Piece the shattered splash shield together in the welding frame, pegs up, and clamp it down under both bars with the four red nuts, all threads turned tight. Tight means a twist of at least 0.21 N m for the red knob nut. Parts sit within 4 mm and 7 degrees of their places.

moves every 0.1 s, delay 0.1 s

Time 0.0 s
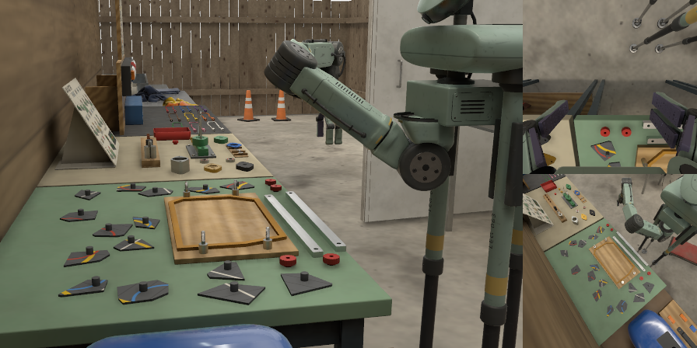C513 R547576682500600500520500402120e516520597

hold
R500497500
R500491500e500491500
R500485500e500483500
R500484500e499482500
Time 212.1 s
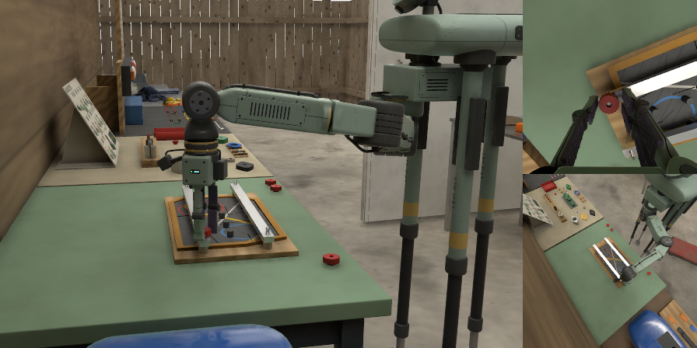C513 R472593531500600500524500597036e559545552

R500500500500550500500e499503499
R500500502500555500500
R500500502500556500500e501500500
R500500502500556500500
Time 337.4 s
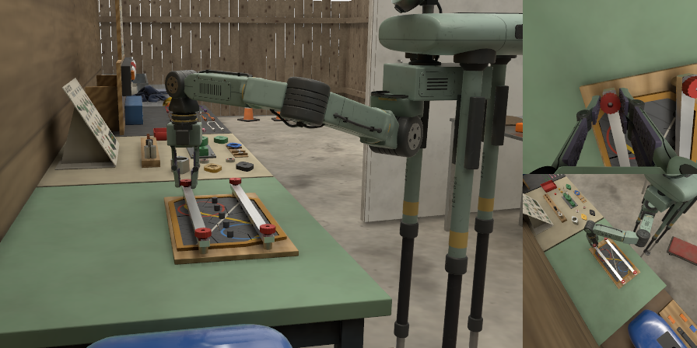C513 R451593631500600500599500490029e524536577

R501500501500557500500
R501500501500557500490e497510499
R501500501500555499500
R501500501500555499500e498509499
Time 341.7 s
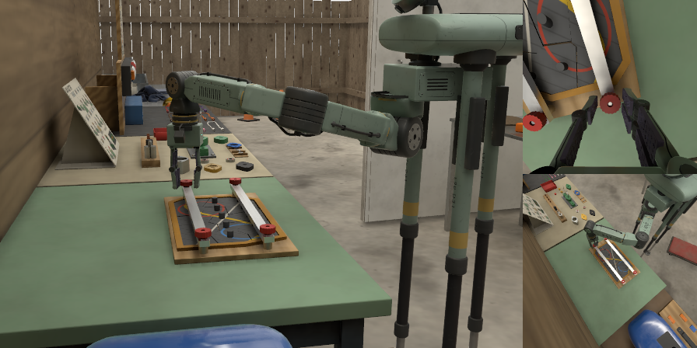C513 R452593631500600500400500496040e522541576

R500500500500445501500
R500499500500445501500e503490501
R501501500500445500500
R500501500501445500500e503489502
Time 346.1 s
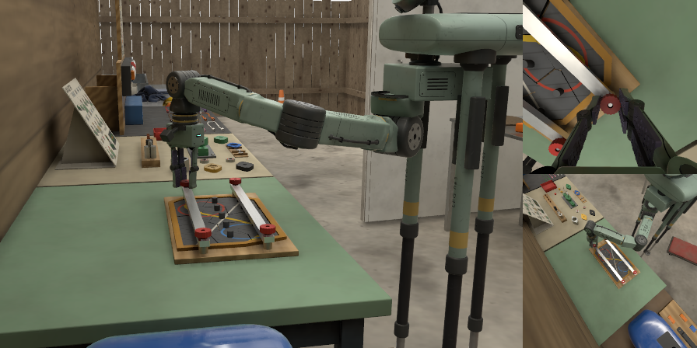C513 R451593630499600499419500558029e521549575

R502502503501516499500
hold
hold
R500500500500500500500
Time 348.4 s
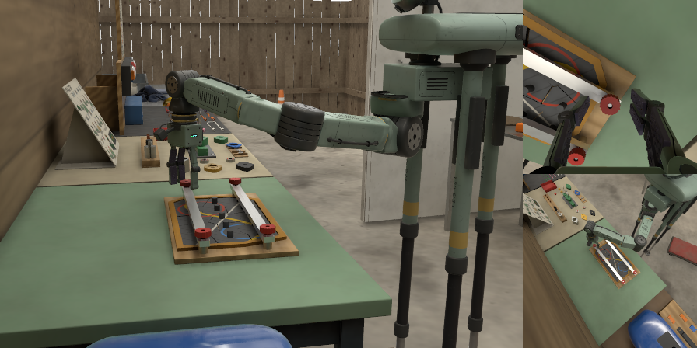C513 R451592631499600499435500576066e520550575

R501462501e503469507
R504452501e504471507
R511450501e506475505
R523454501e512477498
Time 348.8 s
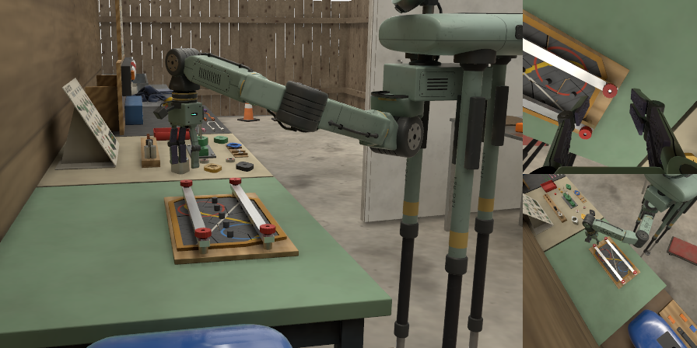C513 R452577631500600500436500577066e522538578

R538459501e520479490
R544472501e523486485
R544486501e523493484
R534495501
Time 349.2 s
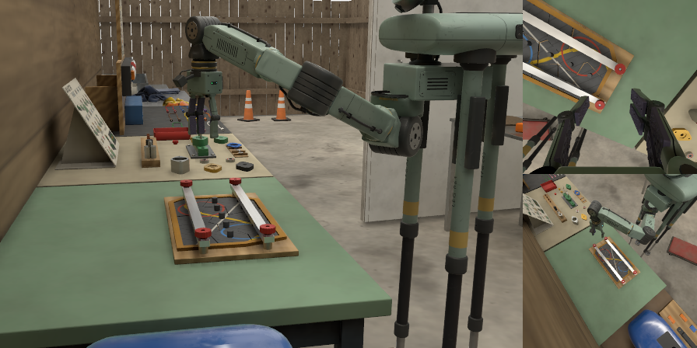C513 R467559632499600500436499577066e530529574

R519499500500500499500
R509501500
hold
hold
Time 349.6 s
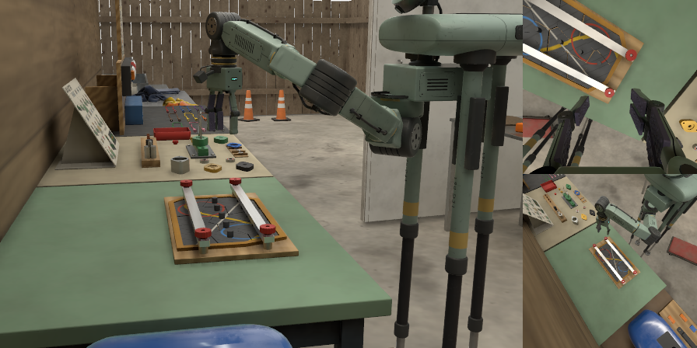C513 R477558632499600500436500577066e535529570

hold
hold
hold
hold
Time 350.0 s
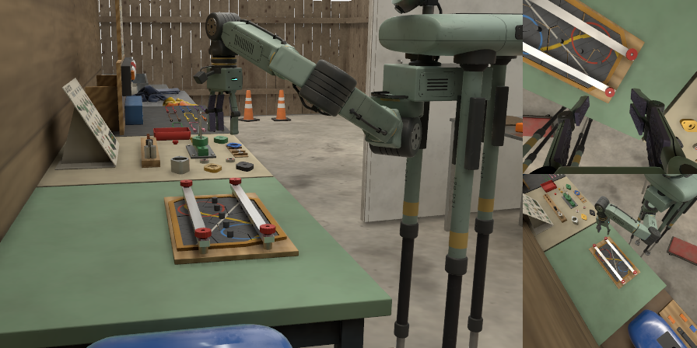C513 R477558632500600500436500577066e535529570

hold
hold
hold
hold
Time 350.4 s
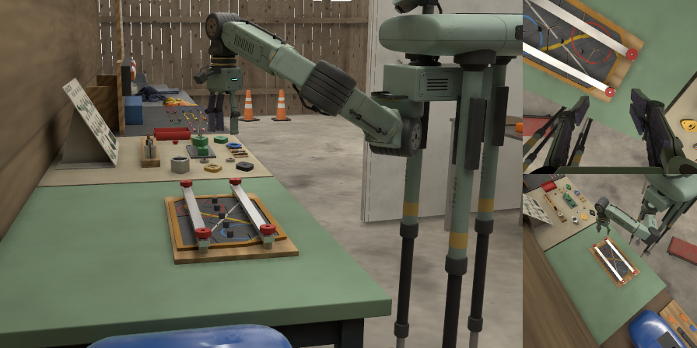C513 R477558632500600500436500577066e535529570

hold
hold
hold
hold
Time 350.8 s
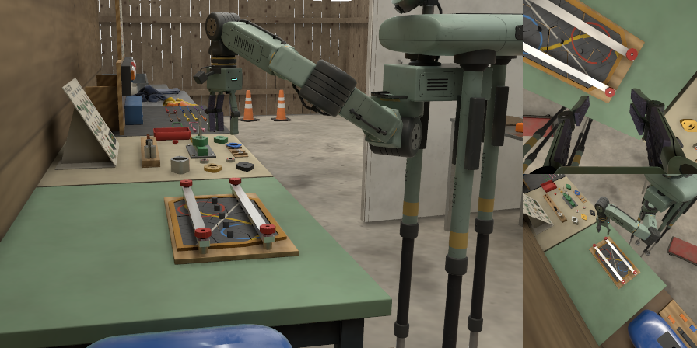C513 R477558632500600500436500577066e535529570

done
